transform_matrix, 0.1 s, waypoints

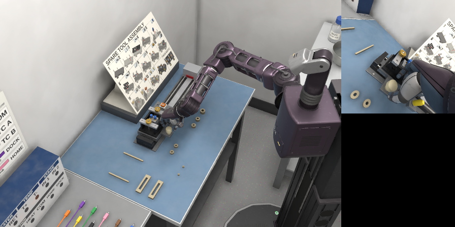R 506 -265 950, 0 0 -100, 86 -51 -1, 25, tips 12 13 104, 13 65 105, 5 36 62, -8 34 55, -18 33 50. Base. Camera 531 916 2391, -2 -66 -75, -100 5 -2
matrix: 0.512 0.859 -0.005 0.506 0.859 -0.512 0.002 -0.265 -0.001 -0.005 -1.000 0.950; gripper: 0.025; thumb: 0.012 0.013 0.104; index: 0.013 0.065 0.105; middle: 0.005 0.036 0.062; ring: -0.008 0.034 0.055; little: -0.018 0.033 0.050
base: 0.000 0.000 0.000

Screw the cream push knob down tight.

matrix: 0.334 0.942 -0.001 0.508 0.942 -0.334 0.001 -0.265 0.000 -0.002 -1.000 0.936; gripper: 0.023; index: 0.013 0.064 0.105; middle: 0.006 0.036 0.062; ring: -0.008 0.033 0.055; little: -0.018 0.034 0.050
